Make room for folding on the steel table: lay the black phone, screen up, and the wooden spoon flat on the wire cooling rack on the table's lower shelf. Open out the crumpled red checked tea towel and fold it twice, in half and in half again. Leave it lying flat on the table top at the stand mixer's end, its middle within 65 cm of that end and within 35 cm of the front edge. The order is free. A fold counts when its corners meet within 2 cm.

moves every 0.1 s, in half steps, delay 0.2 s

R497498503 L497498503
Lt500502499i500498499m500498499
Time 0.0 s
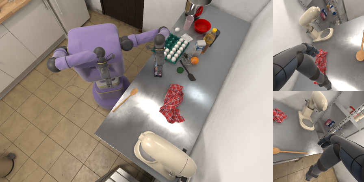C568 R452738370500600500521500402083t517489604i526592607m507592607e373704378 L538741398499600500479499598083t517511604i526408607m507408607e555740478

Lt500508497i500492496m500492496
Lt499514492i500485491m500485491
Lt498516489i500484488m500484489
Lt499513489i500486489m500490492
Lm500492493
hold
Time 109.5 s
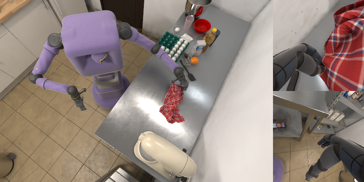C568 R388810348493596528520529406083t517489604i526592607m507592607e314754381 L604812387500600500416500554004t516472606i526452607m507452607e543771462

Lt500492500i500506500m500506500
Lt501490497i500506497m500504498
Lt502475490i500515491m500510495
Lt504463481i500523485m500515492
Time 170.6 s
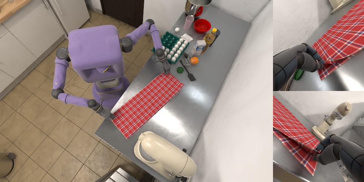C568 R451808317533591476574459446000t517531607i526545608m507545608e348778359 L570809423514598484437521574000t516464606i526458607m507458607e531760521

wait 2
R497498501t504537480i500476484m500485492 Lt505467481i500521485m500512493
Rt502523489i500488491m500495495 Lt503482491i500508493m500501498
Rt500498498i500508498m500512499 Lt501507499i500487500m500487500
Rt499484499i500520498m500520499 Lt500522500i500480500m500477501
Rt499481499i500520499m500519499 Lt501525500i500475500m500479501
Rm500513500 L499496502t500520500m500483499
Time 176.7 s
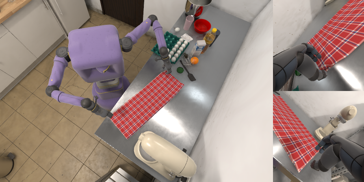C568 R446790318521597488586476455035t517515605i526565606m507565606e346760357 L568808427497600503436495577040t517487606i526432606m507432606e535744515

L482502520
L480498520
L482496520
L482498520
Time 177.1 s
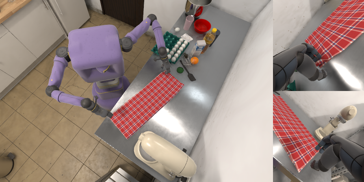C568 R446790318521597488586476455035t517515605i526565606m507565606e346760357 L565809431496600504436495577040t517487606i526432606m507432606e532743518

L479498521e483502514
L481496518
L491496511
hold
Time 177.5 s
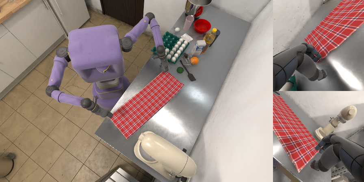C568 R446790318521597488586476455035t517515605i526565606m507565606e346760357 L562809435496600504436495577040t517487606i526432606m507432606e528743522

hold
hold
L497498503
L497502503
L497506501
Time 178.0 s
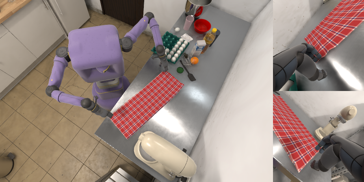C568 R446790318521597488586476455035t517515605i526565606m507565606e346760357 L562810436496600504436495577040t517487606i526432606m507432606e528743522

L499508502
L499508502
L497508501
L497508503
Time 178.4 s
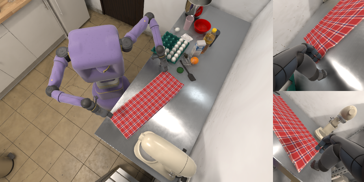C568 R446790318521597488586476455035t517515605i526565606m507565606e346760357 L562812436496600503436495577039t517487606i526432606m507432606e528743521

L497496503
Li500499501m500499501
hold
hold
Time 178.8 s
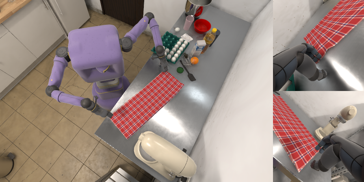C568 R446790318521597488586476455035t517515605i526565606m507565606e346761357 L562812436497600503436495577040t517487606i526432606m507432606e528743522

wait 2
L497480501499500497500
L496462498497502497500
L493448492495506496500
L488444484494512495500
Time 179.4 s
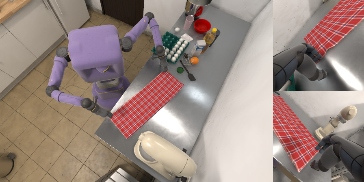C568 R446790318521597488586476455035t517515605i526565606m507565606e346760357 L562809435498600503436496577040t517487606i526432607m507432607e527742522

L482444466492518494500e506502496
L476446450492522494500
L472448441491524496500
L472452441491526496500
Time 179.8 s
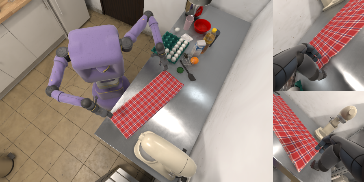C568 R445790318521597488586476455035t517515605i526565606m507565606e346760357 L559798430501600498444502583040t517487606i526432607m507432607e527741522

L475456449491522496500
L480464461493516497500
L487478479496510498500
hold
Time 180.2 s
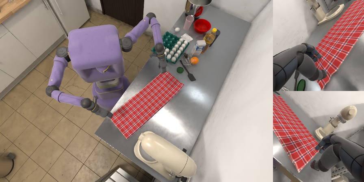C568 R446790318521597488586476455035t517515605i526565606m507565606e346760357 L554789418503600492459509591040t517487606i526432607m507432607e533741517

hold
hold
R498506514515504496500t500493500i500508500m500508500 L490496483498504499500
R498514528527506493500 L480494461496508498500
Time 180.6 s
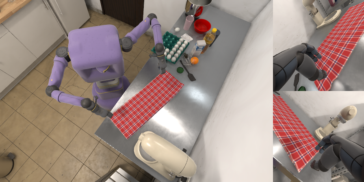C568 R446790318521597488586476455035t517515605i526565606m507565606e346760357 L553787416504600491462510592040t517487606i526432607m507432607e533741517

R501516533534506493500 L471492437495512498500
R500514535536508492500t500497500 L466490424493514497500e555520435
R500512535536508492500 L464488418492516499500e557528427
R498510534534508493500 L461488417492516499500
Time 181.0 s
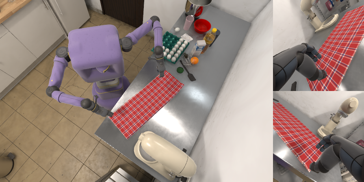C568 R446793325527596510582483446049t517508605i526573606m507573606e346764357 L548786404504599487470514594040t517487606i526432607m507432607e542744507

R499508532534508493500 L459488416493516497500
R499508532536508494500 L459492416493516497500
R499506532535508496500 L459492416495518498500
R499502532535508496500 L457492415494518499500
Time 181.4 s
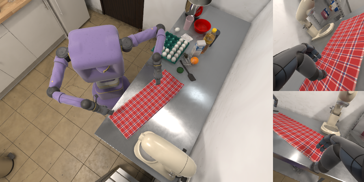C568 R447796332533589532578494438050t517508605i526573606m507573606e345768358 L539785385503598481482519596040t517487606i526432607m507432607e553749490

R497502531535508496500 L456494417494518499500
R498502530535508496500 L455496419496518498500
R498500530535508496500 L453496420498518499500
R498498530535508496500 L451496419498518499500
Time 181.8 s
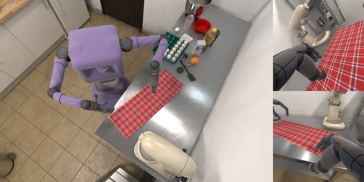C568 R447797339538577552574509433050t517508605i526573606m507573606e344772359 L530784367501597478495522597040t517487606i526432607m507432607e558757469

R496498529537508497500 L451496419498520499500e494524401
R497496527536508498500 L451498419498520499500
R497494525536506498500 L453496420498518499500
R497494527536506498500 L452498421498518499500
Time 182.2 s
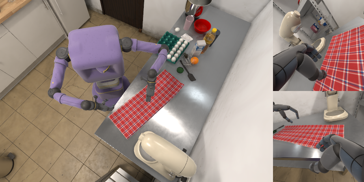C568 R447796345543559568570525433050t517508605i526573606m507573606e343775359 L520784349498597477509523597040t517487606i526432607m507432607e557762448

R497492525536508498500 L450498421498518499500
R496490524536508498500 L450500421498518499500
R496490523536506498500 L450502421501516498500
R497490521535506500500 L449502422501516498500
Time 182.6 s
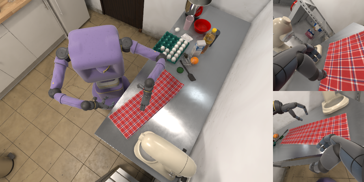C568 R447795351548539579567542439050t517508605i526573606m507573606e342779361 L510784331495597477522523595040t517487606i526432607m507432607e550766428

R497490521535506500500 L447504423501514498500
R495488520535506500500 L447504423501514498500
R496488518535506500500e498510504 L447506423503514499500
R495486515535506500500e498508504 L448508424503514497500
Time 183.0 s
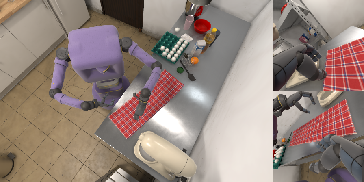C568 R447792355552517584564557449050t517508605i526573606m507573606e341782362 L499785314493598480533522592040t517487606i526432607m507432607e539766410

R495488515535504500500 L449506427503512497500
R495488515534504502500 L451504432503510497500
R496486514534504502500 L459504444501508498500
R495486511534504502500 L469504457501508498500
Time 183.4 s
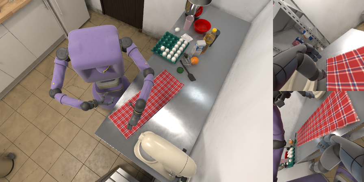C568 R446789358555495584562569463050t517508605i526573606m507573606e339784363 L488787298492598484543518589040t517487606i526432607m507432607e520764395

R499492508523502502500 L484500477
hold
R501496503
hold
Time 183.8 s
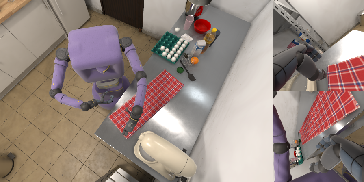C568 R446788359556482581561575474050t517508605i526573606m507573606e339786364 L483788291492599485546517587040t517487606i526432607m507432607e510761389

hold
hold
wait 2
L499498506
hold
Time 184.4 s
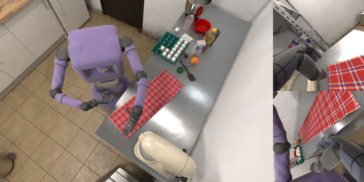C568 R446787359556482581561575474050t517508605i526573606m507573606e339786364 L483788291492599485546517587040t517487606i526432607m507432607e510761389

L500498504
hold
R498502504 L498502504
R499514502e507538503 L498516504e493532492
R500532500e511572505 L497536503502500501500e492564488
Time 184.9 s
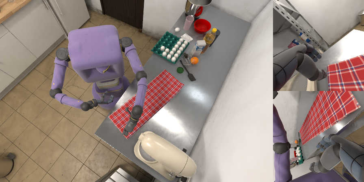C568 R446787359556482581561575474050t517508605i526573606m507573606e339786364 L484789291492599485546517587040t517487606i526432607m507432607e510762389

R500548500e512586503 L497554501e495582487
R500550500501500498500e510582502 L497552501e497582488
R500544504e508574501 L496544505e499576488
R500538504e507566499 L496536505e499568488
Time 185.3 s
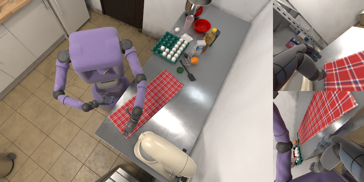C568 R446796358556482581561575474050t517508605i526573606m507573606e341803365 L484798291492599485545517587040t517487606i526432607m507432607e510778387

R498530504e506560496 L498528505e499562488
R498516505e507552494 L498514505500502500500e495552487
Re508530497 L498500505e492526490
L498492505498500499500
